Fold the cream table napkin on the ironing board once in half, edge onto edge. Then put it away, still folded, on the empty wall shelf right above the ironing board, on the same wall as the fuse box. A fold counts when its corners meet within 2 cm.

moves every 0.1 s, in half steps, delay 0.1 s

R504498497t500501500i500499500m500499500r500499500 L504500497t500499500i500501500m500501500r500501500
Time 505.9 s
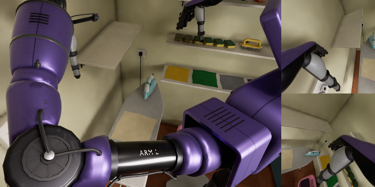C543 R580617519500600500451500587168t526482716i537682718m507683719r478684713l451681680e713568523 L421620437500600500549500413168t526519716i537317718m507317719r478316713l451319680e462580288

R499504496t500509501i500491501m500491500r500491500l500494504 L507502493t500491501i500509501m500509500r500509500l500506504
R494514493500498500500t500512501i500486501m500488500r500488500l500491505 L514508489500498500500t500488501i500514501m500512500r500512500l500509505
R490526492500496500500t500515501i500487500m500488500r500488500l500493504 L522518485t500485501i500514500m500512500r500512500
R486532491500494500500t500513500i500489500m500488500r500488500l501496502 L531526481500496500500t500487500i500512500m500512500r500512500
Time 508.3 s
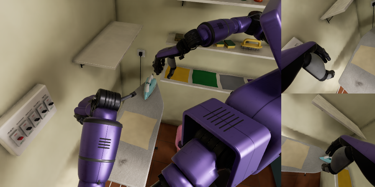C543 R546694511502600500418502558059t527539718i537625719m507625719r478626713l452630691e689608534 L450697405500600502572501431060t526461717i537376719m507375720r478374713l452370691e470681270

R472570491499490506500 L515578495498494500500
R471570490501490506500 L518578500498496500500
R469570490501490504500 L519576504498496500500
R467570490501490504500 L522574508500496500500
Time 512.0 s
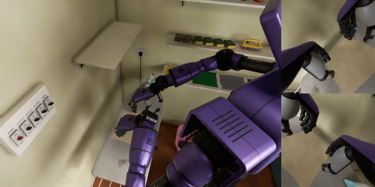C543 R507782503500600500401500512059t526539718i537625719m507625719r478626713l452630691e655665515 L488782448500600500586501449060t526462718i537375719m507375720r478374713l452370691e499733308

R503520493e493550477 L501520494
R501526496e494560473 L499526494
R503532493e496566468 L498532492
R502534491 L500534490
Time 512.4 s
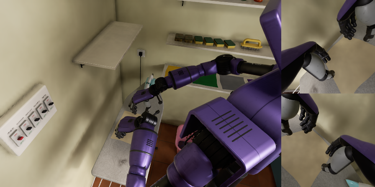C543 R507787502501600499401501512059t526539718i537625719m507625719r478626713l452630691e656673513 L488787447500600500586500449060t526462718i537375719m507375720r478374713l452370691e499733307

R503534493 L502534489
R501528494 L500530492e504502511
R501522494 L501522494
R501514494 L501516496
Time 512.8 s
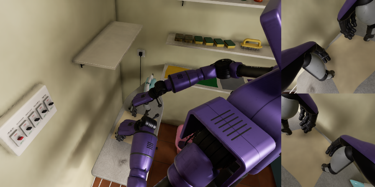C543 R506794501501600499401501512059t526539718i537625719m507625719r478626713l452630691e655679509 L488794446500600500586500449060t526462718i537375719m507375720r478374713l452370691e501733304

R503506495 L501510496
hold
L502498498
hold
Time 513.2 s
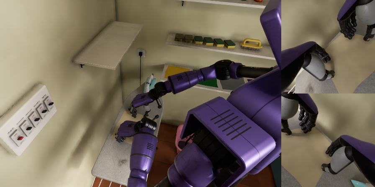C543 R506796501500600500401500512059t526539718i537625719m507625719r478626713l452630691e655681508 L488796445500600500586500449060t526462718i537375719m507375720r478374713l452370691e501733303

R503498495
R503500495 L502500498
L502502498
R501502496 L504502497
R501502496 L504502497
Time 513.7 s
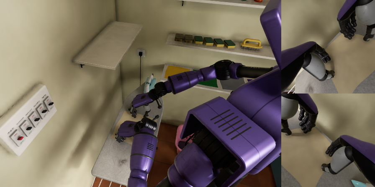C543 R506796501500600500401500512059t526539718i537625719m507625719r478626713l452630691e655681508 L488796445500600500586500449060t526461718i537375719m507375720r478374713l452370691e501733303

L502502498
hold
hold
Rt500507500i500494500m500493500r500493500l500493500 Lt500494500i500506500m500508499r500507500l500507500
Rt500512500i500489500m500488500r500488500l500488500 Lt500488500i500511500m500512499r500512500l500512500
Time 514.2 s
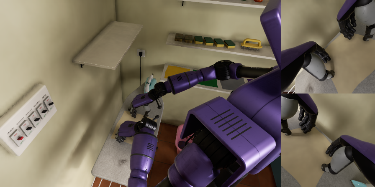C543 R506797501500600500401500512059t526539718i537625719m507625719r478626713l452630691e655681508 L488797445500600500586500449060t526461718i537375719m507375720r478374713l452370691e502733303

Ri500489500l500489500 Li500511500m500506500l500511500
Rt500503500i500499500m500499500l500495500 Lt500495500i500505500m500504500r500505500l500505500
Rt500506498i500498499m500499499r500495500l500495500 Lt500496500i500503500m500502500r500502500l500502500
Rt501508498i500497499m500498499 Lt501498499i500501500m500501500r500504500l500505500
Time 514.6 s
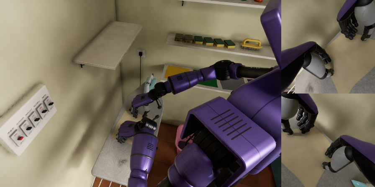C543 R506797501500600500401500512040t526549718i537615719m507615719r478614713l452618691e655681508 L488796445500600500586500449041t526453718i537386719m507385719r478386713l452382691e502733303

Rl500496500 Lt501498500m500501500r500501500l500501500
Lt501497499r500504500l500504500
Rr500499500 Lt501494499i500502500m500501500
Rt500501500i500499500 Lt501491498i500503499m500502499
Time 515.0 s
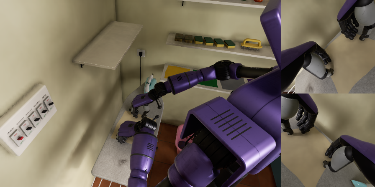C543 R506797501500600500401500512029t527556716i536611718m507612718r478610713l451613691e655681508 L488797445500600500586500449038t526451718i537387719m507387719r478389713l451386691e502733303

Rt499495502i500502501m500501501r500503500l500504500 Li500503499
Rt499496501r500499500l501500500 Li500503499r500501500l500501500
Rt500501500i500500501m500499500l500498500 Lm500501500
Ri500498500r500497500
